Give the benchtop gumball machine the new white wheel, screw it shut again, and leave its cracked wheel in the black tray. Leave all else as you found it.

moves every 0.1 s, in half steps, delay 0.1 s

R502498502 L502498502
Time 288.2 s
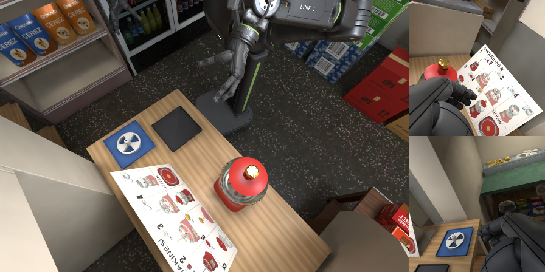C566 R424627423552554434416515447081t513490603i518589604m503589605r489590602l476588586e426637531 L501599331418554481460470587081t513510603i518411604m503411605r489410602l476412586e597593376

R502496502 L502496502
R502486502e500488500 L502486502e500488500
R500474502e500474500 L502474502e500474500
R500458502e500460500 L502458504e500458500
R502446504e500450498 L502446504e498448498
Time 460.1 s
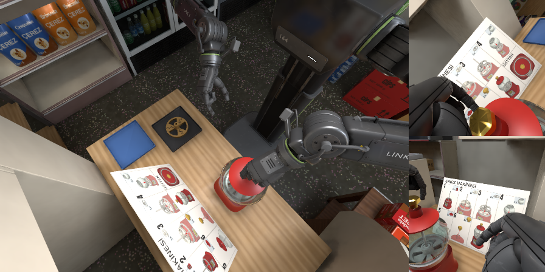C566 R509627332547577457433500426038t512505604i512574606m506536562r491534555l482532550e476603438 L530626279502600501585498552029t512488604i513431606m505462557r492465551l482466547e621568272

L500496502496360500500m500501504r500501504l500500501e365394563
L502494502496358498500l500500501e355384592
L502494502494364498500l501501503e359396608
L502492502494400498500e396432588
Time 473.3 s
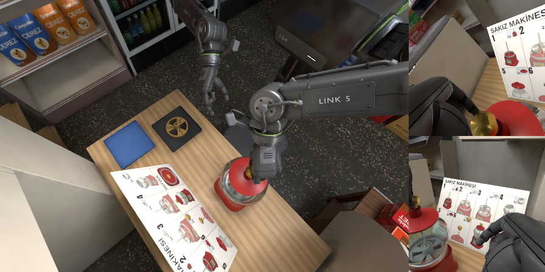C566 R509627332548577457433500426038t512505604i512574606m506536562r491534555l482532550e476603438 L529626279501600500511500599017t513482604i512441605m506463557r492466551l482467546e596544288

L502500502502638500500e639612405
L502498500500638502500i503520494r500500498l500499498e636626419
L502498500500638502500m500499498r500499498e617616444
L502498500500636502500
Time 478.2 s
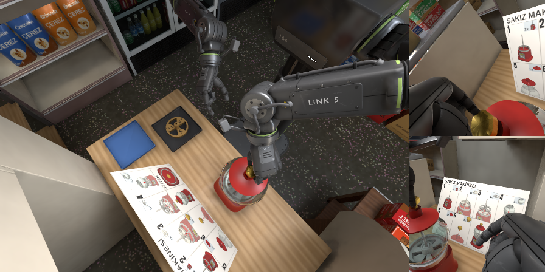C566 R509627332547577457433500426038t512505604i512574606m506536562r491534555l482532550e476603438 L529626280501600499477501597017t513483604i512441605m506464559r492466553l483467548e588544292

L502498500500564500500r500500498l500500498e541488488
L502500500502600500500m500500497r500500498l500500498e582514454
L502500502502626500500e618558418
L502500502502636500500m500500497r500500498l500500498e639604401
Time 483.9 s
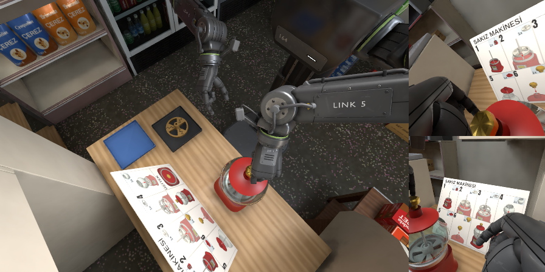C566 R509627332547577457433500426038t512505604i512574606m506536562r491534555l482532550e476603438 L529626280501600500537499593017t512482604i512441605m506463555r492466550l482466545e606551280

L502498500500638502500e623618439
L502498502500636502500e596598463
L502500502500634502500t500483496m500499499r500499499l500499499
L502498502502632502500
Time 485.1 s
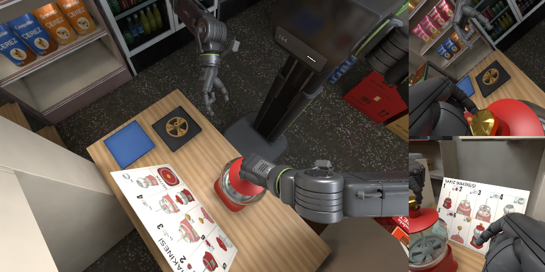C566 R509627332547577457433500426038t512505604i512574606m506536562r491534555l482532550e476603438 L529626279499600500570500428017t513480604i512440605m506462553r492465547l482465542e617579269

hold
L504498504500486498500t500490498i502513497e502488502
L504498504500468498500t500498500i500503500
L504498502500432498500t500501500i500499500
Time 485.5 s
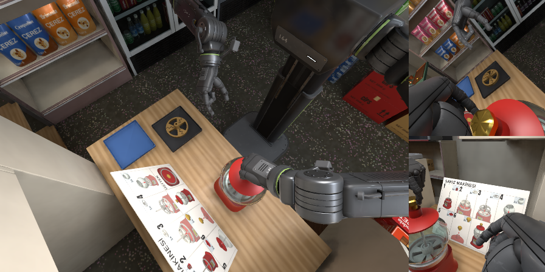C566 R509627332547577457433500426038t512505604i512574606m506536562r491534555l482532550e476603438 L529627279500600499573500431017t512481604i512440605m506462553r492465547l482465542e618578270

L504500500500396500500t501501500i500498500
L504500502500374502500t501502500i500498500e543454512
L502498504500368504500t501503500i500499500e527458511
L502496506500366504500t500507500i500495500m500501502r500500501l500500501
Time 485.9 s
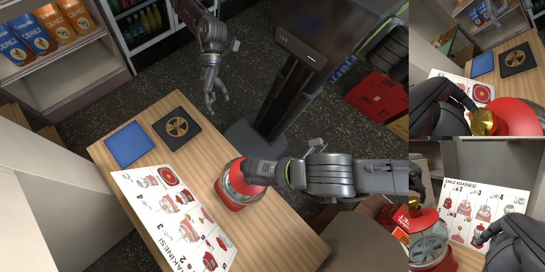C566 R509627332547577457433500426038t512505604i512574606m506536562r491534555l482532550e476603438 L529627279502600499599498484021t512483604i512436606m506462553r492465547l482465542e625572271

L500496504500362504500i501495500m500501506r500501505l501503503
L498496502498360504500m500502506r500500504l500501503
L496496502496358504500i501500500m499501506r500501503l500502505e407452515
L498496504496358502500m499500504r500500502e380422536
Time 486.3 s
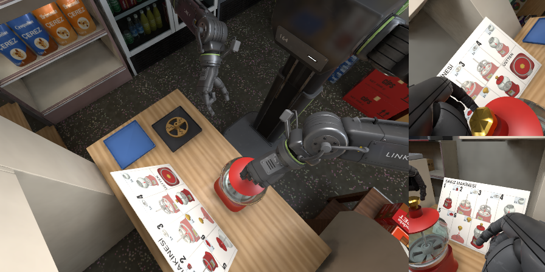C566 R509627332547577457433500426038t512505604i512574606m506536562r491534555l482532550e476603438 L530627279502600501580498560029t512489604i512431606m506464558r492465551l482466545e618566272

L500496504496358500500l500500503e363396563
L502496504496358500500m500499502r500500502l501500501e355386590
L502494502494364498500l501500501e359398608
L502492502494400498500r499500502e396432588
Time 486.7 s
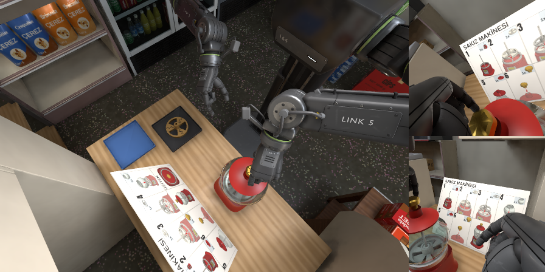C566 R509627332547577457433500426038t512505604i512574606m506536562r491534555l482532550e476603438 L529627280500600502510498600029t512489604i513432606m505463562r492466553l482467549e595548285

L502492502496444500500l500500501e441466553
Lr500500502l500500501e475488521
hold
hold
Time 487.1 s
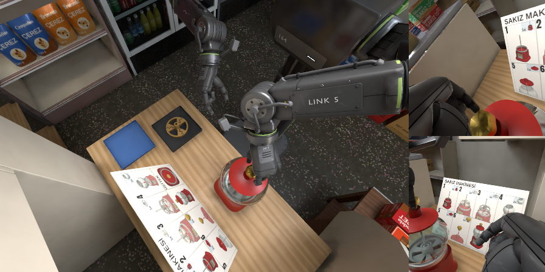C566 R508627332547577457433500426038t512505604i512574606m506536562r491534555l482532550e476603438 L529626280500600500476500597029t512489604i513432606m505463562r492466555l482467550e588544291

hold
hold
Lt501498500i500502500
Lt501495500i500505500
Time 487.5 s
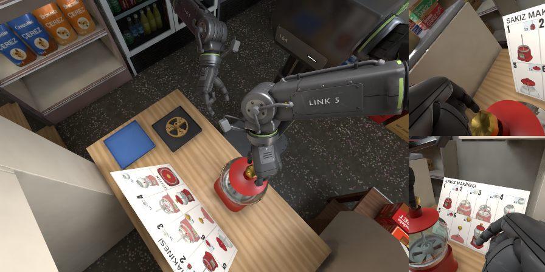C566 R509627332547577457433500426038t512505604i512574606m506536562r491534555l482532550e476603438 L529626280500600500476500597029t512489604i513432606m505463562r492466555l482467550e588544291

hold
Lt500495500i500505500
Lt500496500i500506500
Lt500496500i500506500
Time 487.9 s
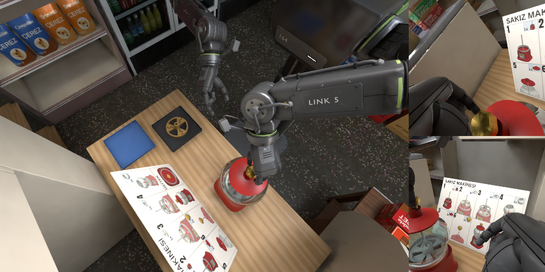C566 R509627332547577457433500426038t512505604i512574606m506536562r491534555l482532550e476603438 L529626280500600500476500597021t513484604i513438606m505463562r492466555l482467550e588544291

Lt500501500i500506500
Lt500495499i500507498
Lt501487497i502513496m500500497r500500498l500500498
Lt501481495i502518494
Li502517495r500500498l501500498
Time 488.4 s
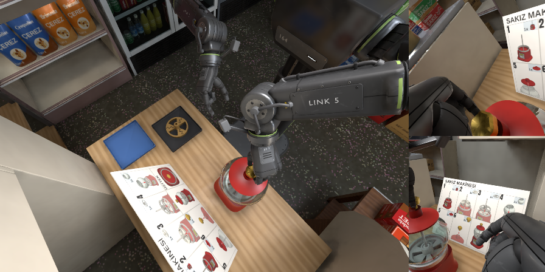C566 R509627332547577457433500426038t512505604i512574606m506536562r491534555l482532550e476603438 L529627279500600500476500597018t513483604i513441605m505463560r492466554l482467549e588544291

L502498502500510500500t502481495i502517495m500500497r500500498l501500498e500496504
L502498500500528500500t502482496r500500498e512490501
L502498500500564500500m500500497r500500498l500500498
L502500500500600500500e580516454
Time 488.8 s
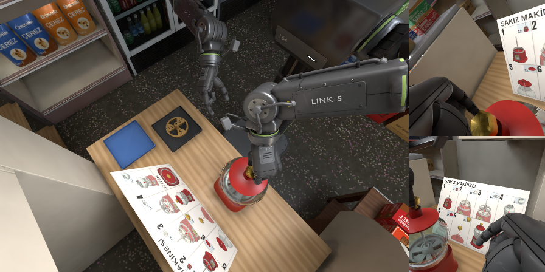C566 R509627332547577457433500426038t512505604i512574606m506536562r491534555l482532550e476603438 L529627279500600500491500600018t513482604i512441605m505463557r492466552l483467547e591542291

L502500502500626500500m500500498r500500498l500500498e618560418
L502500502500636500500e639604403
L502498500500638502500t501483496i503519495m500500498r499500498l500499498e639632411
L502498500500638502500e625632433
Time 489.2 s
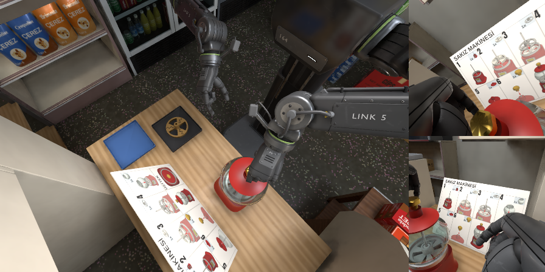C566 R509627332547577457433500426038t512505604i512574606m506536562r491534555l482532550e476603438 L529627280501600500555499583017t513481604i512440605m505463555r492466550l482467545e606550281

L502500500500636502500m500500498r500499498
L502500502500634502500
L502498502502634502500
L500498500502632502500e501560486
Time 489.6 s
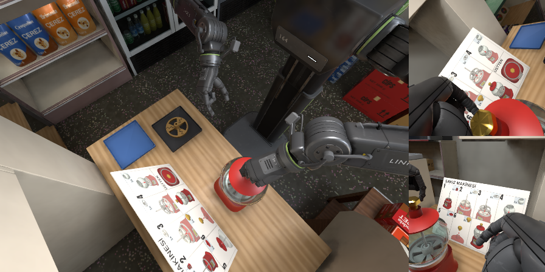C566 R509627332547577457433500426038t512505604i512574606m506536562r491534555l482532550e476603438 L529627279503600499600498507017t514481604i512440605m505463553r492465548l482466544e625570272

L500500500504634502500t499485496m500499499r499499499l500499499
L502500502504636502500
L502498504506608504500
L502498504506564504500
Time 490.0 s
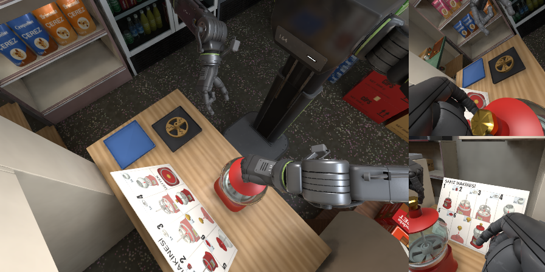C566 R508627332547577457433500426038t512505604i512574606m506536562r491534555l482532550e476603438 L529627279501600498577498437017t514480604i512439605m505462552r491464547l482465543e619579270

hold
hold
hold
hold
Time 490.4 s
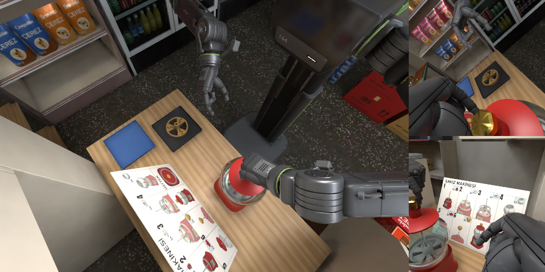C566 R509627332547577457433500426038t512505604i512574606m506536562r491534555l482532550e476603438 L529626279499600499570500428017t513480604i512440606m505462552r491464547l482465543e617580269

L504500502500486498500t499490498i502513497
L504500502500468498500t500498500i501503500e516490501
L504500502500430498500t500501500i500499500
L504500500500396500500t501501500i499499500e546466508
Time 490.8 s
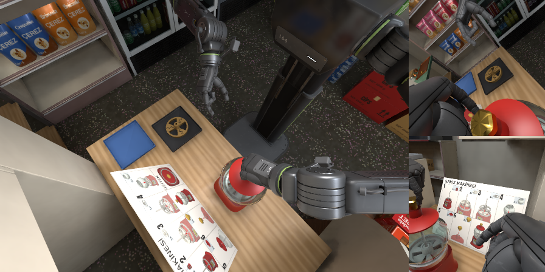C566 R509627332547577457433500426038t512505604i512574606m506536562r491534555l482532550e476603438 L529627279501600499581499442019t512481604i513438606m505462552r491464547l482465543e620578270

L504500502502374502500t501502500i499499500
L502498504502368502500t501503500i500499500
L502496506502366504500t500507500i500495500m500501502r500500501l500500501
L500496506500362504500i501495499m500501505r500501504l501502502e464454510
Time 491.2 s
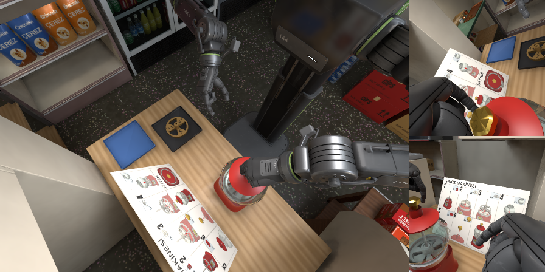C566 R509627332547577457433500426038t512505604i512574606m506536562r491534555l482532550e476603438 L530627279502600500599498513023t513484604i512435606m505462553r491464547l482465543e625572271

L498496504498360504500i500497499r500501503l500502505
L498496504496358502500m500500505r500501505l500501503
L498496504496358502500i500501500m500500505r500500503l500500502e380430532
L498498504496358500500m500500505r500499503l500500501e363400559
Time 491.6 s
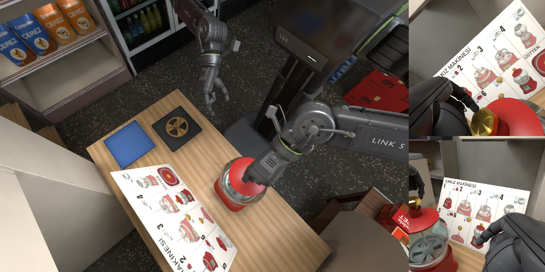C566 R509627332547577457433500426038t512505604i512574606m506536562r491534555l482532550e476603438 L529627279501600502558498582028t513489604i512432605m505463559r491465552l482467547e613564273

L500496502496358500500r500500502l500500501e354386588
L504494502496362498500l500500501e359396604
L504492502494398500500l501500501e398430583
Lr500501501l501500501e441466551
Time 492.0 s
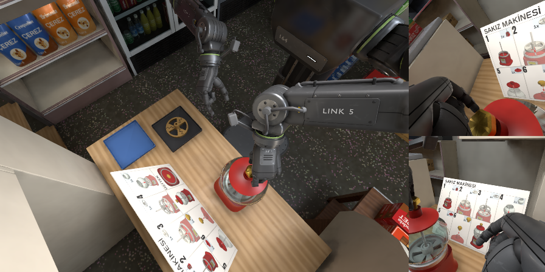C566 R508627332547577457433500426038t512505604i512574606m506536562r491534555l482532550e476603438 L529627280500600501485499599028t513489604i513432605m505463562r491465554l482467548e591547288

Ll501500501
Ll500500501
L504500500500498500500l500500501
hold
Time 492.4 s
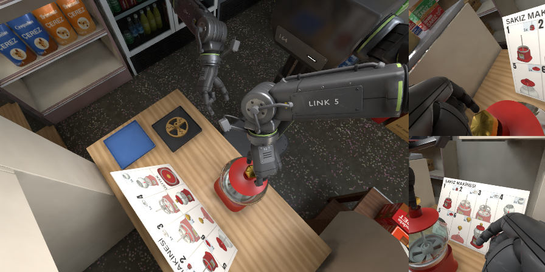C566 R509627332547577457433500426038t512505604i512574606m506536562r491534555l482532550e476603438 L529627279500600500476500597028t513489604i513432605m505463562r491466555l482467549e589545290

Lt500495500i500505500
hold
Li500505500
Lt500496500i500505500
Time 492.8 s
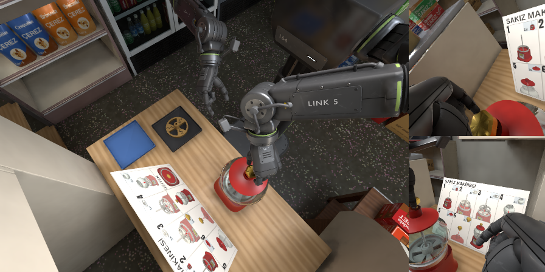C566 R509627332547577457433500426038t512505604i512574606m506536562r491534555l482532550e476603438 L529627280500600500475500597022t513485604i513437605m505463562r491466555l482467550e588545290

Lt500496500i500505500
hold
Lt499498500i500502500
Lt500491498i501508498m500500499r500500499l500500499
Lt501485496i502515496m500500497r500500497l501500498
Lt501482495i502517495
L502498500500506500500t501482495i502518495m500500497l501499498
L502498500500518500500m500500497r500500498l500500498e506490504
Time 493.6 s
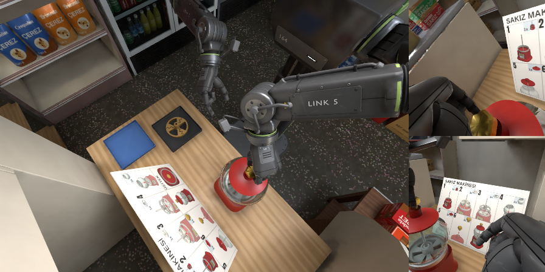C566 R509627332547577457433500426038t512505604i512574606m506536562r491534555l482532550e476603438 L529627280500600500476500597017t513482604i513441605m505463560r491466553l482467548e588545290

L502498498500544500500r500500498
L504498498500582500500t501482496m500500497r500500498l500500498
L504498500502614500500e597526445
L502500502502632500500m500500498r500500498l500499498e626572417
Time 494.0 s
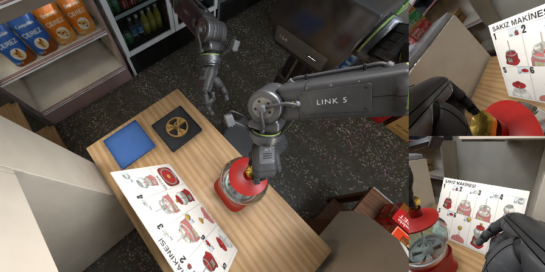C566 R508627332548577457433500426038t512505604i512574606m506536562r491534555l482532550e476603438 L529627279500600500499500600017t513482604i512441605m505463557r492466551l482467546e593544289

L502500502500638500500m500500498r500499498e639614409
L502498500500640502500e634630423
L504498500500638502500
L504500500500636502500m500499498r500499499l500499499
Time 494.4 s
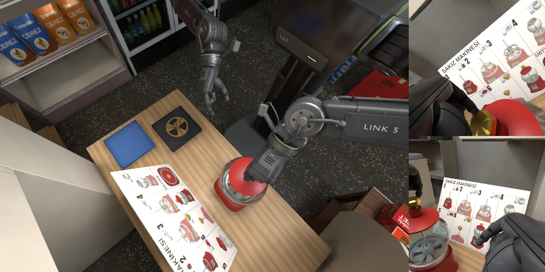C566 R509627331547577457433500426038t512505604i512574606m506536562r491534555l482532550e476603438 L529627280502600501571498571017t513481604i512440605m505463554r492466549l482466544e614558275

L502498500500634504500e549562483
L502498500502634504500
L502498500502634504500t499484496r500499499
L502500500504636504500
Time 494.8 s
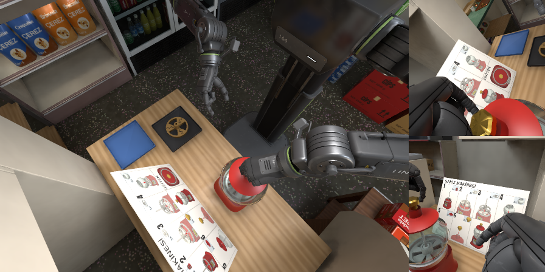C566 R509627332547577457433500426038t512505604i512574606m506536562r491534555l482532550e476603438 L529627279502600499599497488017t514480604i512440605m505462552r492465548l482465543e624572271

L500498502504624504500
L500498502504586504500
L502498502
hold
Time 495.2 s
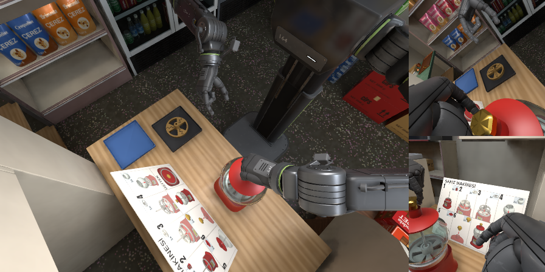C566 R509627332547577457433500426038t512505604i512574606m506536562r491534555l482532550e476603438 L529627279500600499572499431017t514480604i512440605m505462552r492464547l482465543e617578270

hold
hold
L502498502500488500500t498486496i503517495
L502498502500470500500t499494499i501508499
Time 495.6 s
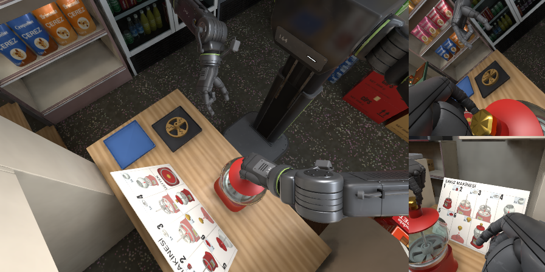C566 R509627332547577457433500426038t512505604i512574606m506536562r491534555l482532550e476603438 L529627279500600499570500429017t514480604i512440605m505462552r492464547l482465543e617579270

L502500500500436498500t501500500i500499500
L504500500500406500500t501501500e544468508
L504500500500384500500t501502500i499498500
L504498502500376502500t501502500i500499500
